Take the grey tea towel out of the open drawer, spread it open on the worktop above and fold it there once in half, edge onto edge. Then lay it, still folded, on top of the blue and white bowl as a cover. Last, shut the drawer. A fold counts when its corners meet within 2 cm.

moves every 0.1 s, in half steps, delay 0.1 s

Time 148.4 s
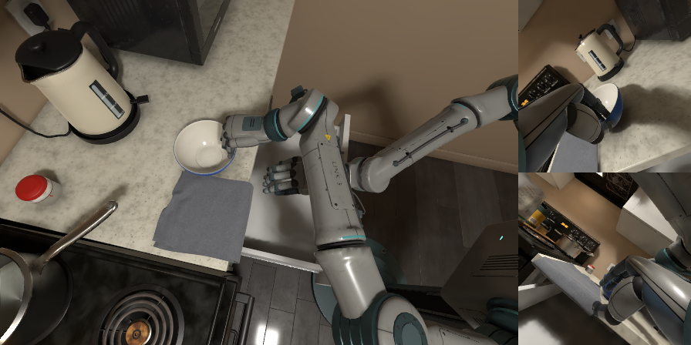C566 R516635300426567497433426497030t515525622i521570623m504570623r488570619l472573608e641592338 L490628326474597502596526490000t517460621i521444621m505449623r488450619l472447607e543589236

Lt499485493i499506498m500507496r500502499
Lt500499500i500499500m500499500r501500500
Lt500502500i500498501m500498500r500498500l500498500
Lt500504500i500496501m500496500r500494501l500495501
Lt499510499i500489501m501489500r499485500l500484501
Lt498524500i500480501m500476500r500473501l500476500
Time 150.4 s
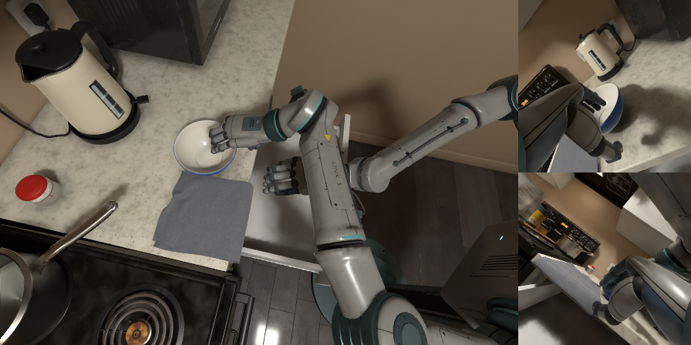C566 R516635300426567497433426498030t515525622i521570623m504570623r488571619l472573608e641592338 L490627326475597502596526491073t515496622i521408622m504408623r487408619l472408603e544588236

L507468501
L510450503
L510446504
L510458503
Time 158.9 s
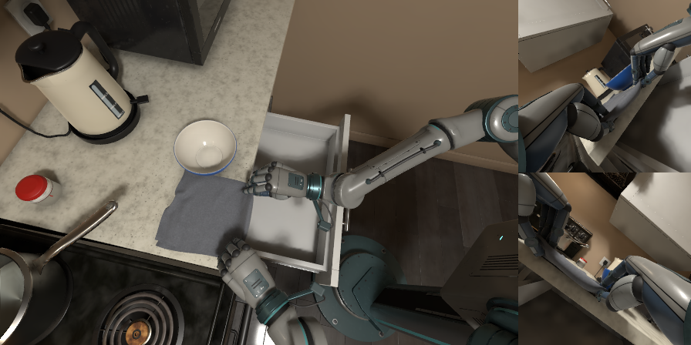C566 R503640301424564508436423508000t517545622i521559622m503551624r488549620l472551606e629597327 L494640266460579547551561440000t516461623i521445621m504450624r487453620l472446607e572630158

Li500505499l500504499
Lt500492497i499502499m500504498
Rl500499500 Lt501485494i499506498m501505497
R500498500 L499498498t502479491i499509497m501507496
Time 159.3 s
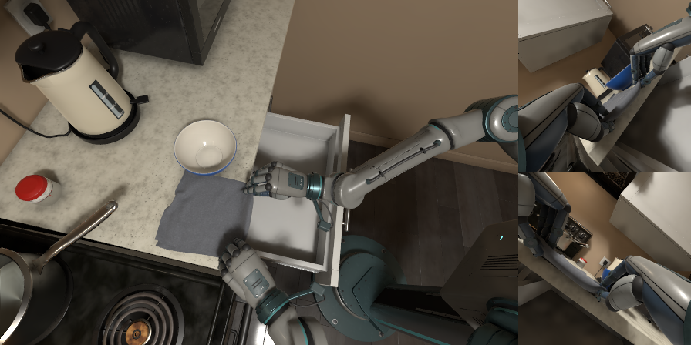C566 R503640301424564509436423508000t518545622i521559622m504551625r488548620l472551606e629597327 L494640266460579547551562440000t516461623i521445621m504451624r487453620l472450606e572630158

R500492500 L502492499t502478490i499511496
R502484499 L504484499
R504472500 L507472497m501508496
R506458498 L509458496
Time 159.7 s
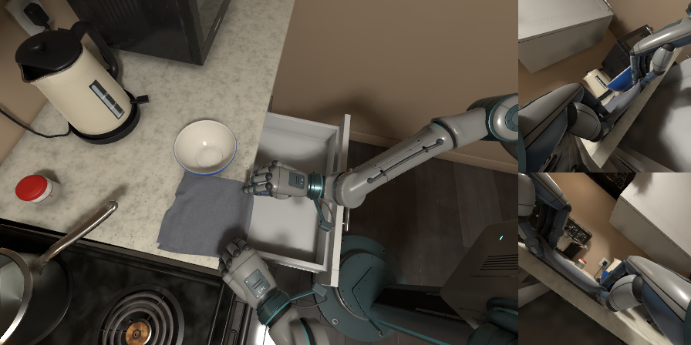C566 R503638301424564508436423508000t518545622i521559622m504551625r488548620l472550606e629596327 L495638266460579547551561440000t516459623i521445621m504451624r487453620l472450606e572630158

R506444498 L509444496
R505434496 L509434496
R504426494e517456493 L509424494
R504420494e518456491 L506418493
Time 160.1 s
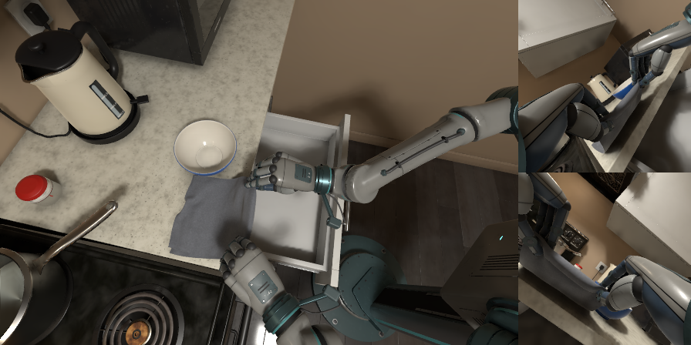C566 R504622300424564508436423508000t518545622i521559622m504551625r488548620l472550606e633586326 L497622265460579547551562440000t516459623i521445621m505450624r487453620l472450606e571628158

R505416496500502500500e518454486 L501416497
R504416499501504502500 L494416502503502501500
R503418501501506502500 L484418509503502503500
R501422504501508504500 L474422517504502505500
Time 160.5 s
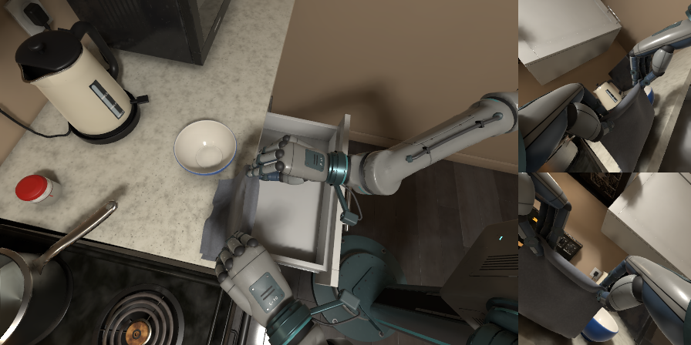C566 R505604299423563511437423509000t518545622i521559622m504551625r488548620l472550606e637576322 L495604265460578548550563440000t516459623i521445621m505450624r487453620l472450606e564624162

R503426507502510506500 L467426524507502506500
R502430510502512506500 L462430530507502506500
R502440510500512506500e506476478 L466438529507502506500
R501448508500512504500e504484483 L471448524507502506500
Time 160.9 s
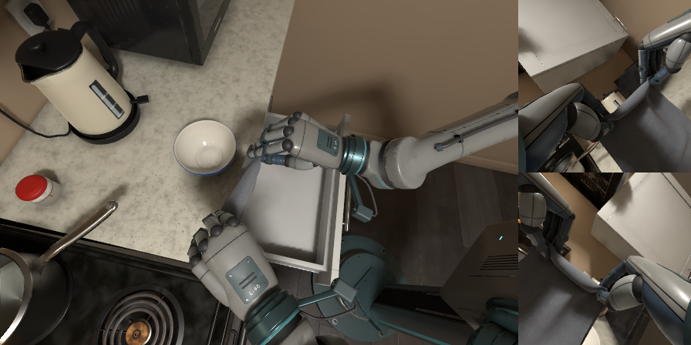C566 R505589302422560518441420513000t518545622i521559622m504551625r488548620l472550606e639569317 L488589271458574552547567442000t516459623i521445621m505450624r487453620l472450606e556616169

R502462506501508504500 L477462518
R501476504501506502500 L485476510503500503500
R501490502 L493488505
hold
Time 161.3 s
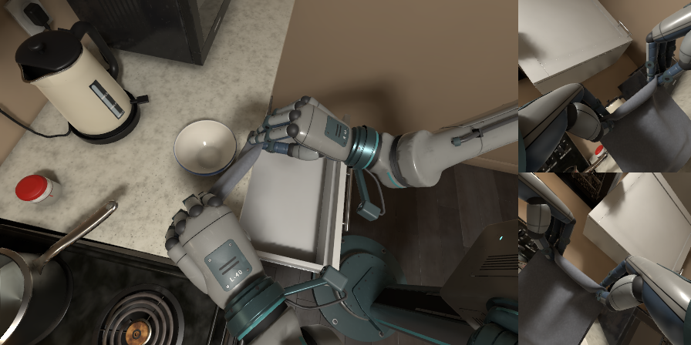C566 R505583303422559522443419516000t518545622i521559622m504551625r488548620l472550606e640567315 L484583274457572554545569444000t516459623i521445621m505450624r487453620l472450606e553612173

hold
hold
hold
R500500500
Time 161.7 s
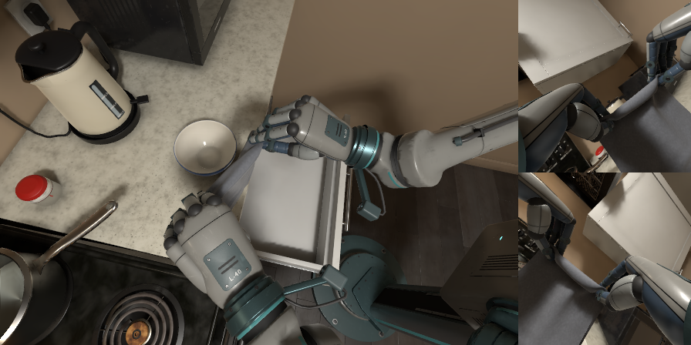C566 R505583303422559522443419516000t518545622i521559622m504551625r488548620l472550606e640567315 L484583274457572554545569444000t516459623i521445621m505450624r487453620l472450606e553612173

hold
hold
hold
hold
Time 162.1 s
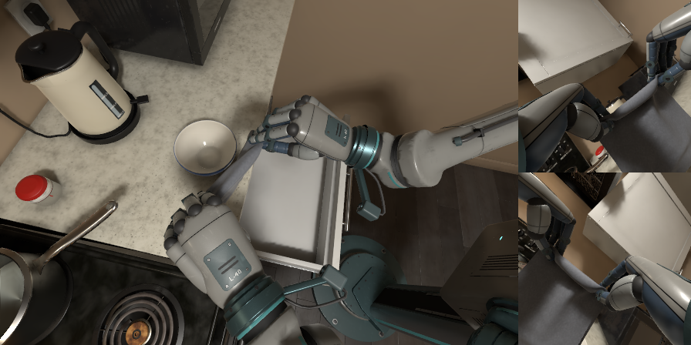C566 R505583303422559522443419516000t518545622i521559622m504551625r488548620l472550606e640567315 L484583274457572554545569444000t516459623i521445621m505450624r487453620l472450606e553612173

hold
hold
hold
hold
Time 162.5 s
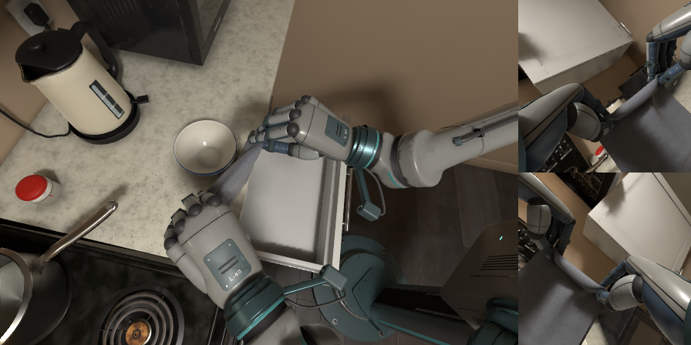C566 R505583303422559522443419516000t518545622i521559622m504551625r488548620l472550606e640567315 L484583274457572554545569444000t516459623i521445621m505450624r487453620l472450606e553612173

hold
hold
hold
hold
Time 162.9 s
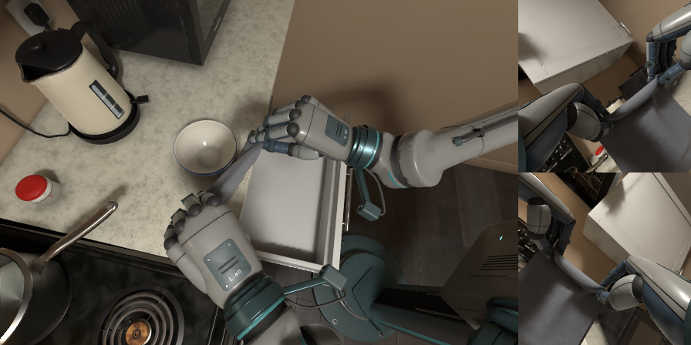C566 R505583303422559522443419516000t518545622i521559622m504551625r488548620l472550606e640567315 L484583274457572554545569444000t516459623i521445621m505450624r487453620l472450606e553612173

hold
hold
hold
hold
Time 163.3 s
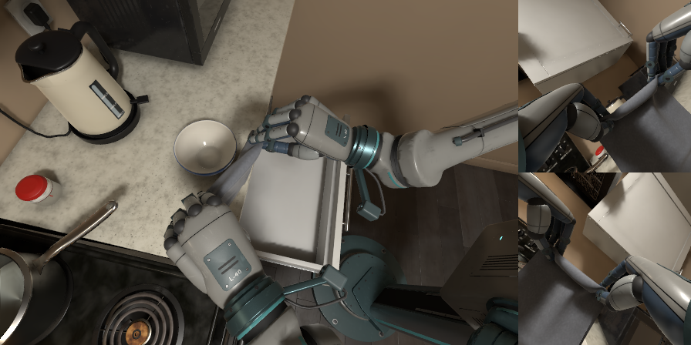C566 R505583303422559522443419516000t518545622i521559622m504551625r488548620l472550606e640567315 L484583274457572554545569444000t516459623i521445621m505450624r487453620l472450606e553612173

hold
hold
hold
hold
